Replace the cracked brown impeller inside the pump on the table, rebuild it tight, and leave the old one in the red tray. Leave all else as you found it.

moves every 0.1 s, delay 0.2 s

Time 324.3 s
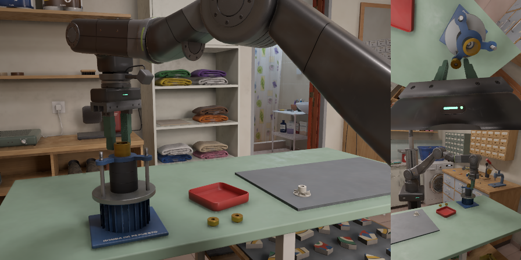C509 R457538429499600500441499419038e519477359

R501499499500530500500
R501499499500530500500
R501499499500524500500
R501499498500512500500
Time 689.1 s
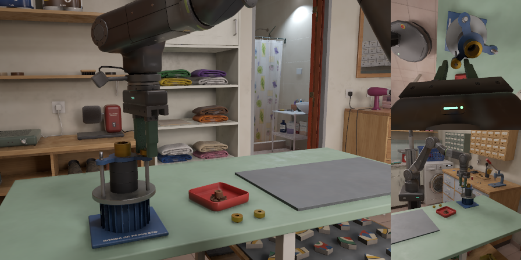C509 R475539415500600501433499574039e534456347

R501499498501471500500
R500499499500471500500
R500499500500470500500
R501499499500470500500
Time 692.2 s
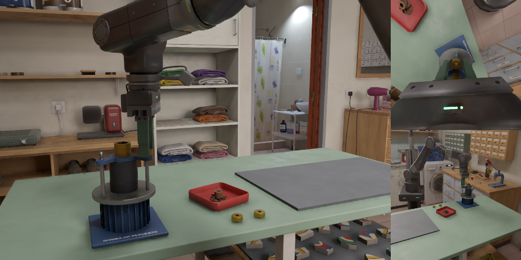C509 R474539415499600500496500400035e534456347

hold
R501499499500500500496
hold
R501499499501500500496
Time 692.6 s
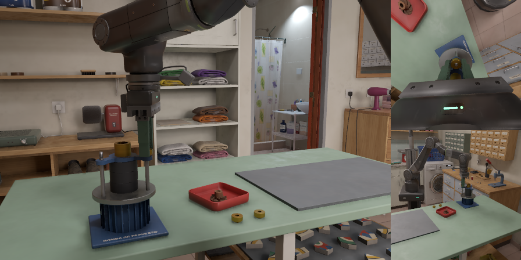C509 R474539415499600500496500400027e534456347

hold
hold
hold
hold
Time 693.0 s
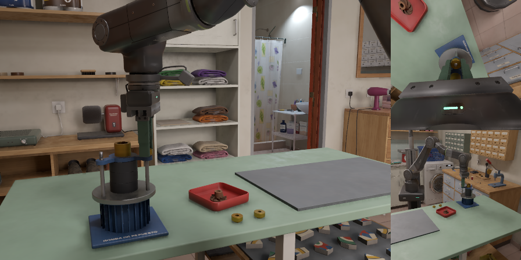C509 R474539415499600501496501400024e534456347

hold
hold
hold
hold
R501499499500500500500
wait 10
R501499499500509500500
R501499499500525501500
R501499500500536501500
R501499500500538501500
R501499500500538501500
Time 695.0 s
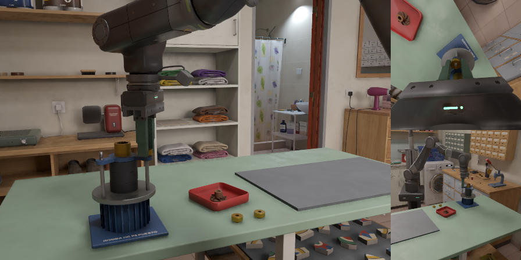C509 R474539415499600501463501407024e534456347

R501499499500539501500
R501499499500533501500
R501499499500522500500
R501499499500515500500
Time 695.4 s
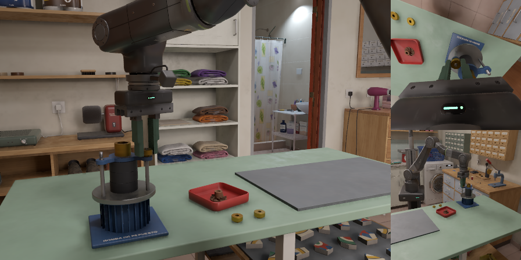C509 R475539415499600501423500437024e534456347

R501499499500513500500
R501499499500513500500
R501499499500513501500
R501499499500512501500
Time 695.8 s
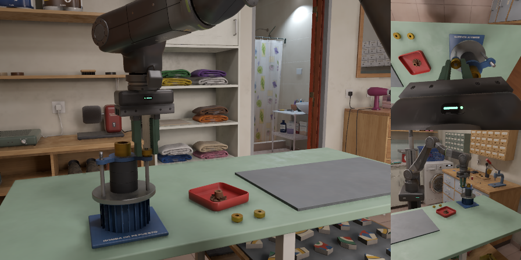C509 R475539415500600502408500460024e534456347

R501499499500512500500
R501499499500513500500
R501499499500519500500
R501499499500529501500
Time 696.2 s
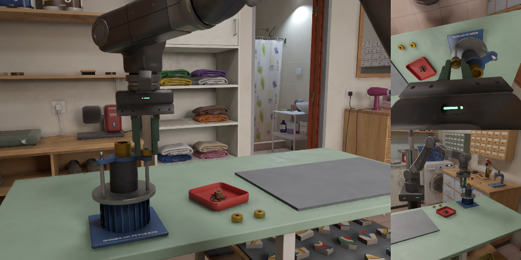C509 R475539415500600502402500478024e534456346

R501499499500536501500
R501499499500538501500
R501499499500539501500
R501499499500539501500
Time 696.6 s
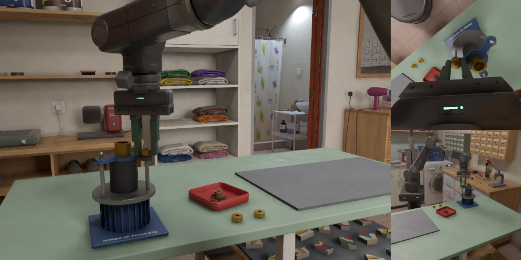C509 R475539415500600502404500529024e534456346

R501499499500538501500
R501499499500538501500
R501499499500539501500
R501499499500539501500
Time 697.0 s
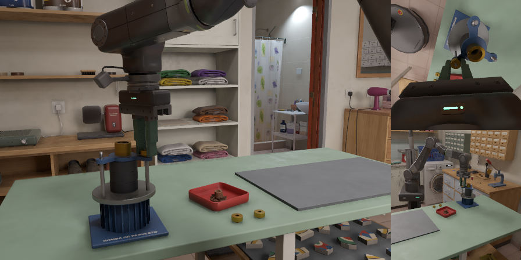C509 R475539415501600501432499573024e534456347

R501499499500539501500
R501499499500539501500
R501499499500529500500
R501499499500513500500
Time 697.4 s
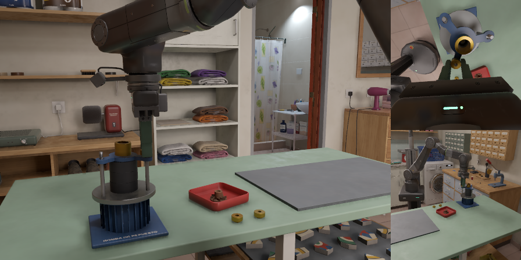C509 R475539415501600501493499600024e534456347

hold
hold
R501499499500500500515
hold
hold
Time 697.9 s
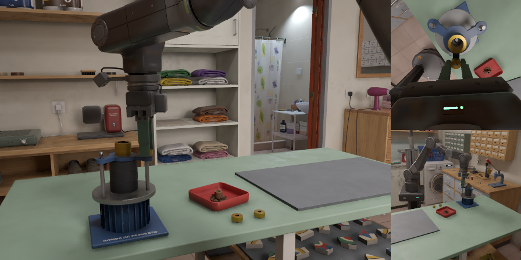C509 R475539415501600501504499600024e534456347

hold
hold
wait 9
R501499499500493500500
R501499499500481500500
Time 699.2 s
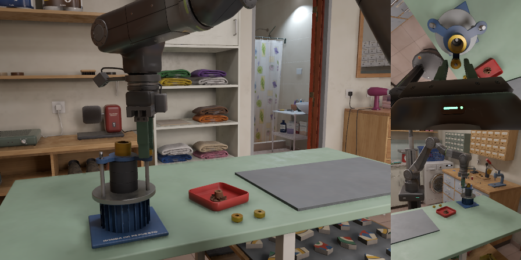C509 R475539415501600501504499600039e534456347

R501499499500473500500
R501499499500470500500
R501499499500470500500
R501499499500470500500
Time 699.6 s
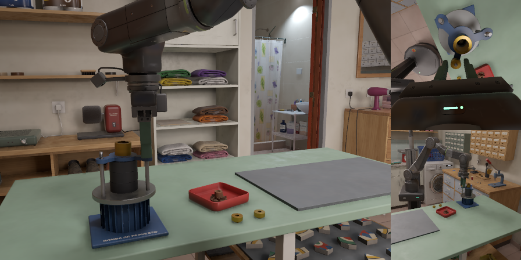C509 R475539415501600501474500596039e534456347

R501499499500470500500
R501499499500470500500
R501499500501470500500
R501499500501470500500
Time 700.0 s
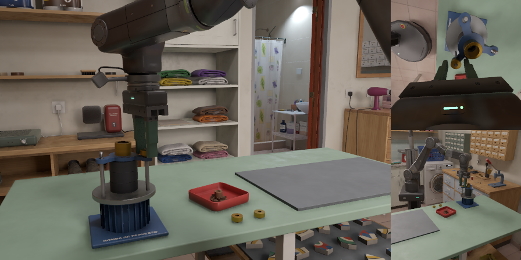C509 R475539415501600501437500578039e534456347

R501499499500471500500
R501499499500471500500
R501499499500470500500
R501499499500470500500
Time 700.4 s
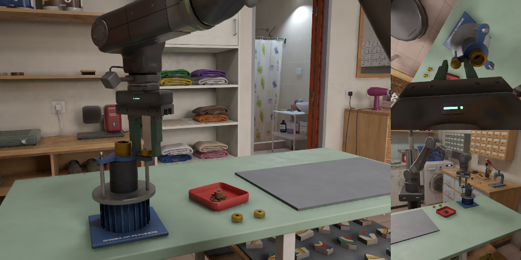C509 R475539415500600502407499536039e534456347

R501499499500470499500
R501499499500470499500
R500499499500470500500
R501499499500470500500
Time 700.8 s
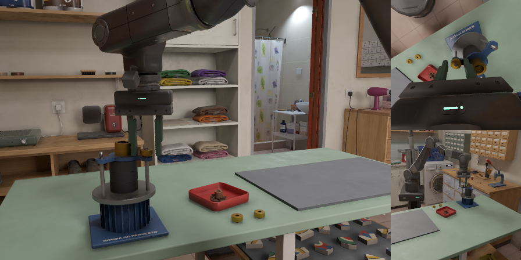C509 R475539415500600502400500490039e534456347

R501499499500471500500
R501499500500471500500
R501499500500470500500
R501499499500470500500
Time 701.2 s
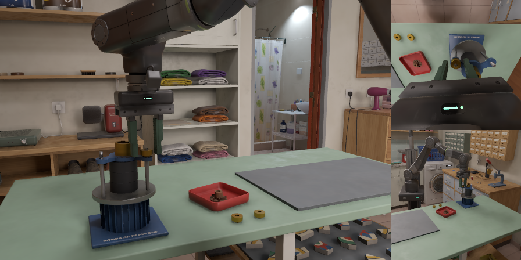C509 R474539415499600501415500447039e534456347

R501499498500470500500
R501499499501470500500
R501499499501470500500
R501499499500470500500
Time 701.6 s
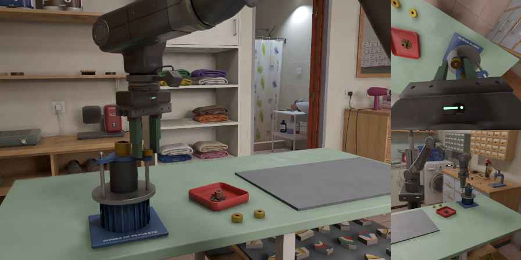C509 R474539415499600501443500418039e534456347

R501499499500471500500
R501499499500478500500
R501499498500489500500
hold
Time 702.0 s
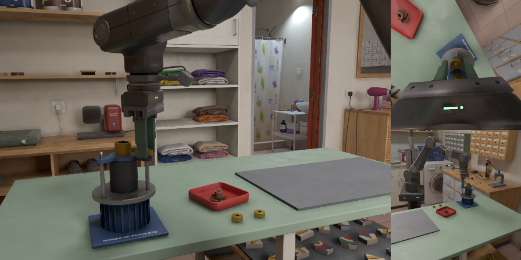C509 R474539415499600501490501400039e534456347

hold
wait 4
R501499500500500500496
hold
R501499499
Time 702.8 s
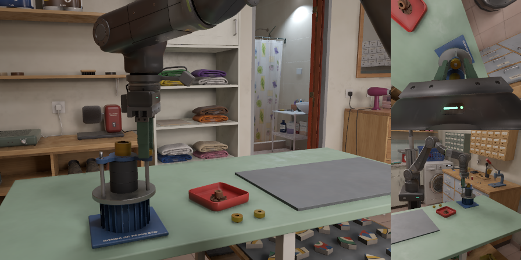C509 R474539414499600501496501400039e534456347

hold
hold
R501499499500500500496
hold
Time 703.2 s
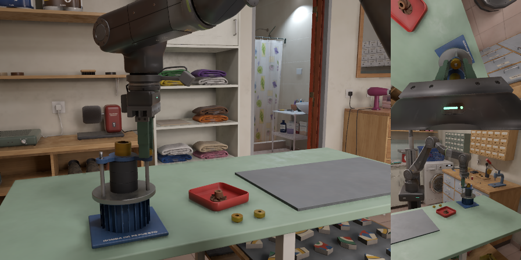C509 R474539414499600501496501400035e534456347

R501499499500500500496
hold
R501499499500500500496
hold
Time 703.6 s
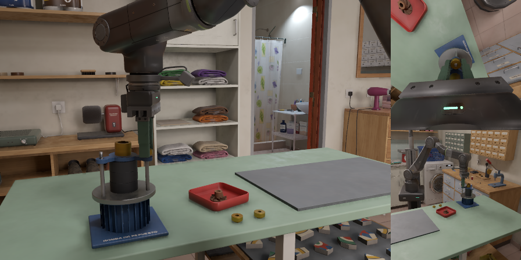C509 R474539414499600500496500400027e534456347

R501499499500500500496
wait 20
R501499499500509500500
R501499499500525500500
R501499499500536501500
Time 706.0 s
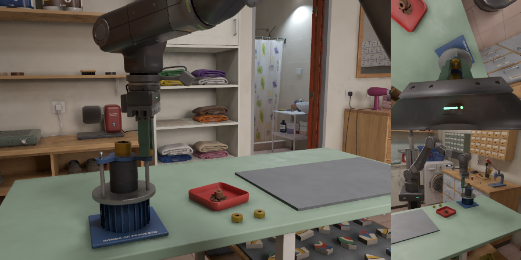C509 R474539415499600500494500400024e534456347

R501499499500538501500
R501499499500538500500
R501499499500539500500
R501499499500533500500
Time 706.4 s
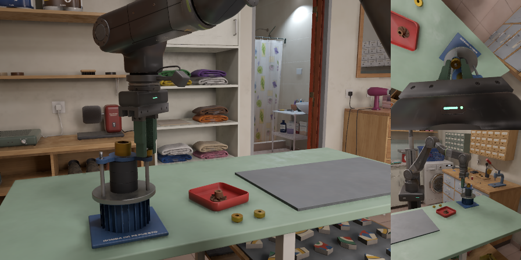C509 R475539415499600501450500413024e534456347

R501499499500522500500
R501499499500515500500
R501499499500513500500
R501499499500512500500
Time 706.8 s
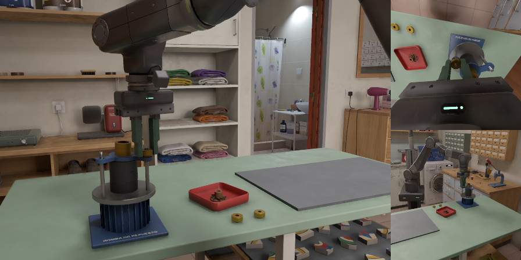C509 R475539415500600501414500448024e534456347

R501499499500513500500
R501499499500513500500
R501499499500512501500
R501499499500513501500
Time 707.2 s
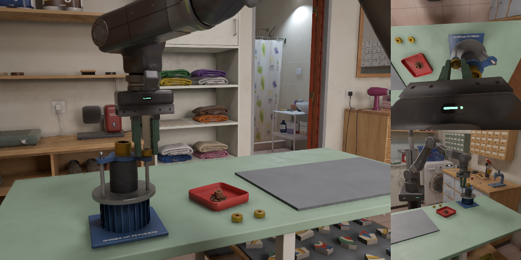C509 R475539415500600501406500466024e534456347

R501499499500519500500
R501499499500529500500
R501499499500536500500
R501499499500538501500
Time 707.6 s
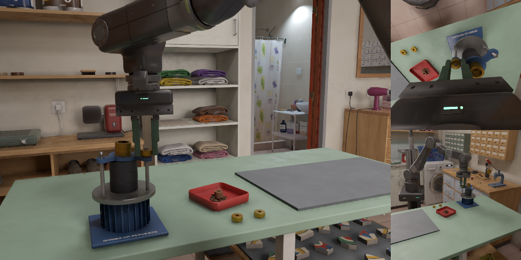C509 R475539415500600501401500487024e534456347

R501499499500539501500
R501499499500539500500
R501499499500538500500
R501499499500538501500
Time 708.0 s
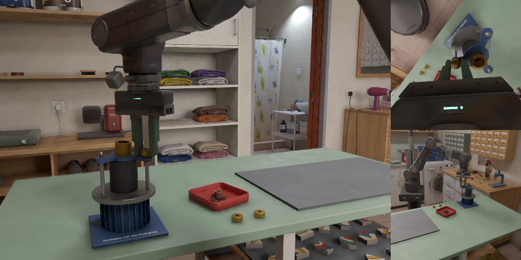C509 R475539415500600501413500550024e534456347

R501499499501539501500
R501499499501539500500
R501499499500539500500
R501499499500539501500
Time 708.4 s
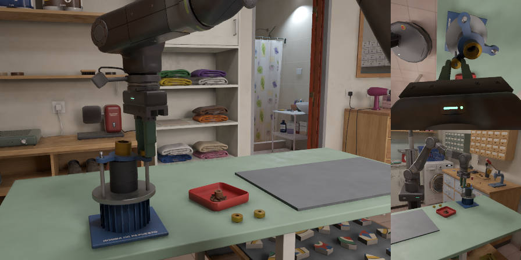C509 R475539415501600501456499590024e534456347

R501499499500529501500
R501499499500513500500
hold
hold
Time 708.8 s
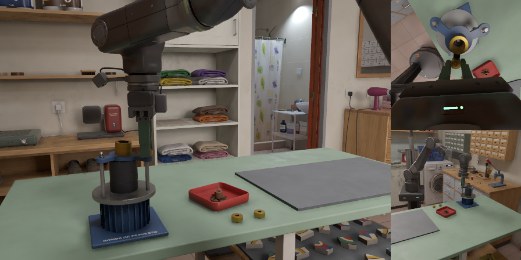C509 R475539415501600501503499600024e534456347

R501499499500500500515
hold
hold
hold
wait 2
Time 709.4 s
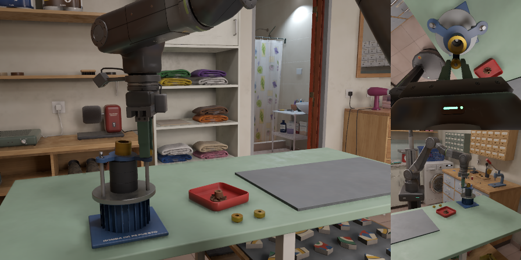C509 R475539415501600501504499600038e534456347

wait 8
R501499499500493500500
R501499499500481500500
R501499499500473500500
R501499499500470500500
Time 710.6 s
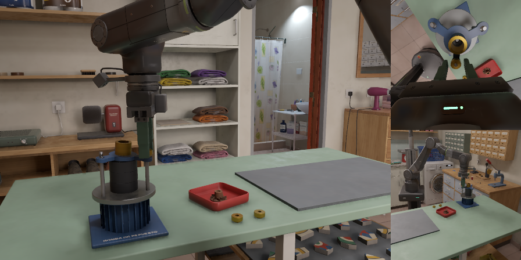C509 R475539415501600500500500600039e534457347

R501499499500470500500
R501499499500470500500
R501499500500470500500
R501499500501470500500
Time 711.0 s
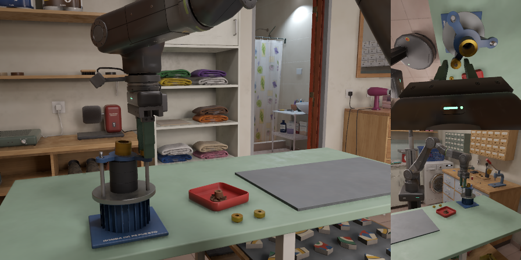C509 R475539415501600501452500588039e534456347

R501499499501470500500
R501499499500470500500
R501499500500471500500
R502499500500471500500
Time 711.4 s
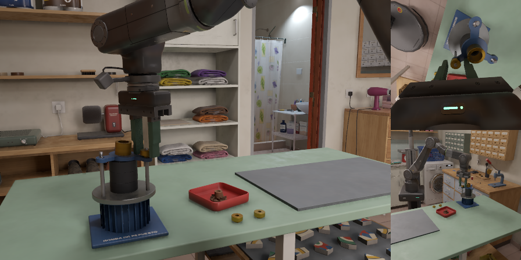C509 R475539415500600502421499561039e534456347

R502499499500470500500
R501499499500470499500
R500499499500470499500
R500499499500470500500
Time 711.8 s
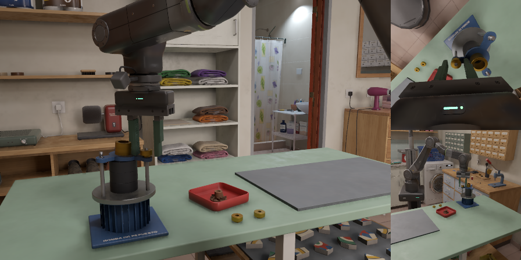C509 R475539415500600502402499519039e534456347

R501499499500470500500
R501499499500470500500
R501499498500471500500
R501499498500471500500
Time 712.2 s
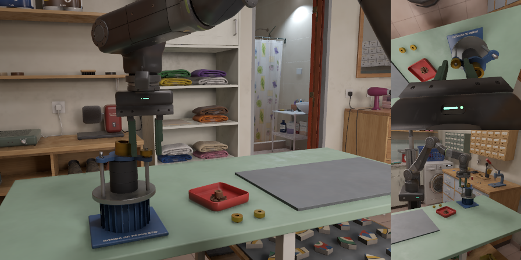C509 R475539415500600502406500467039e534456347

R501499499500470500500
R501499499500470500500
R501499499500470500500
R501499499501470500500
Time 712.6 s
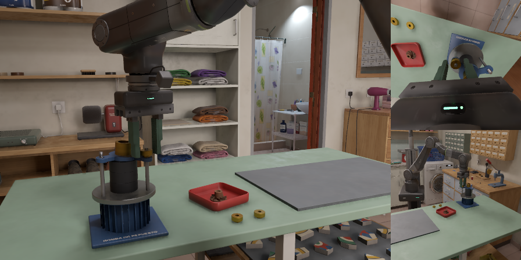C509 R475539415499600501430500428039e534456347

R501499499501470500500
R501499499500470500500
R501499499500471500500
R501499499500478500500
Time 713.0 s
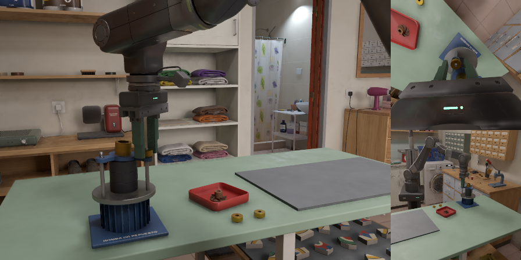C509 R474539414499600501470501405039e535456346

R501499499500489500500
hold
hold
hold
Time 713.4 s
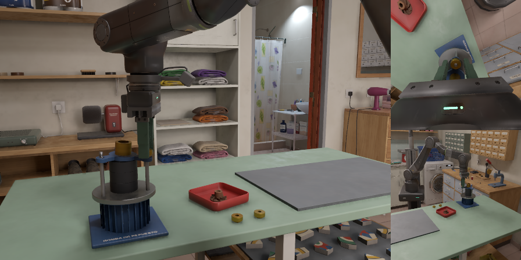C509 R475539415499600501496501400039e535456347

R500499499
hold
hold
hold
R501499499500500500496
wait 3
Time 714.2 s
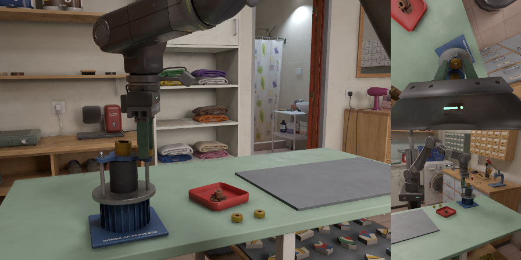C509 R474539415499600501496501400039e534456347

R501499499500500500496
hold
R501499499500500500496
hold
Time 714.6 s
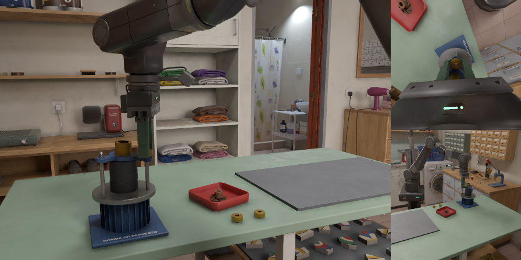C509 R474539414499600501496501400031e534456347

R501499499500500500496
hold
R501499499501500500496
hold
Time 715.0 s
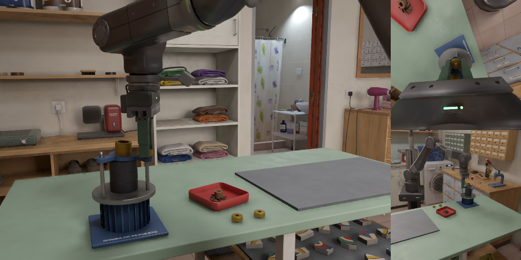C509 R474539415499600500496500400024e534456347

hold
hold
hold
hold
R501499499500500500500
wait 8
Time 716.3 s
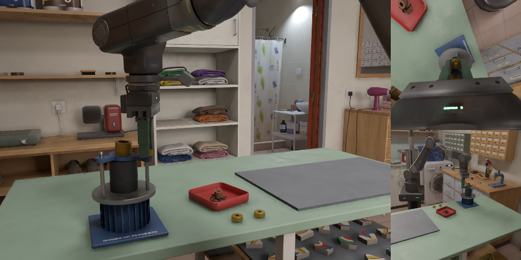C509 R474539415499600501496501400024e534456347

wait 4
R501499499500507500500
R501499499500520500500
R501499499500529501500
R501499499500531501500
R501499499500530500500
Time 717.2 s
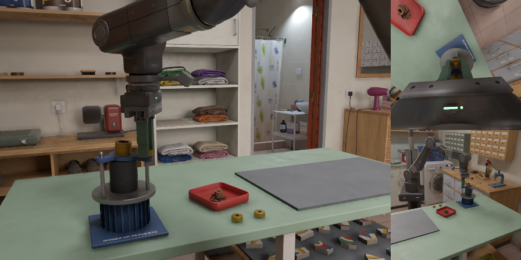C509 R474539415499600501482501402024e534456347

R501499499500530500500
R501499499500526501500
R501499499500518501500
R501499499500512500500
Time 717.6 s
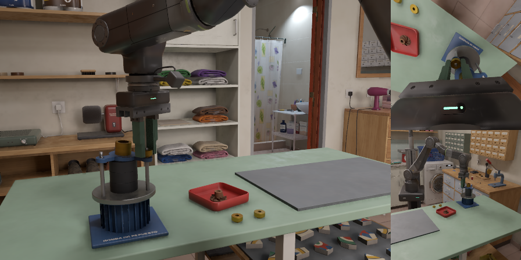C509 R474539415499600501435501424024e534456347

R501499499500510500500
R501499499500510500500
R501499499500510500500
R501499499500510500500
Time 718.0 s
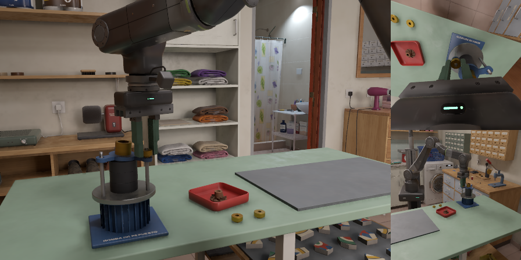C509 R474539415499600502421501438024e534456347

R501499499500510500500
R501499499500510500500
R501499499500515501500
R501499499500524501500
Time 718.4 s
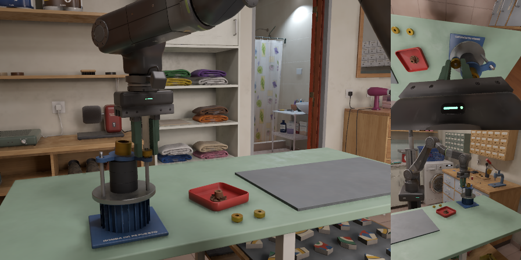C509 R474539415500600502413501451024e534456347

R501499499500529501500
R501499499500523500500
R501499499500511500500
hold
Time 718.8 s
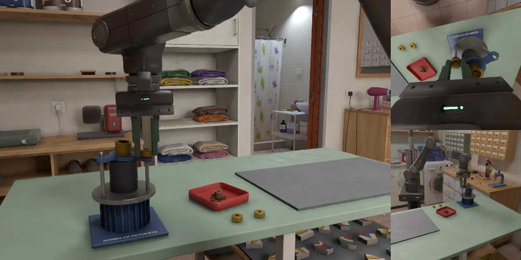C509 R475539415500600502401500485024e534456347

hold
R501499499500500500515
hold
hold
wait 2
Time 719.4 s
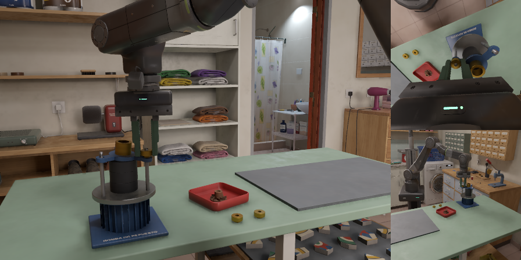C509 R475539415500600502400500491024e534456347

hold
hold
hold
hold
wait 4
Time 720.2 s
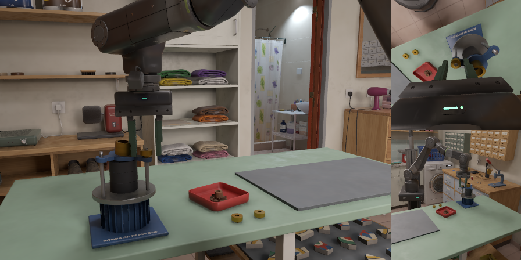C509 R475539415500600502400500490038e534456347

hold
R501499498499500501496
R501498497498500501500
R501498498
hold
R501499499500500500497
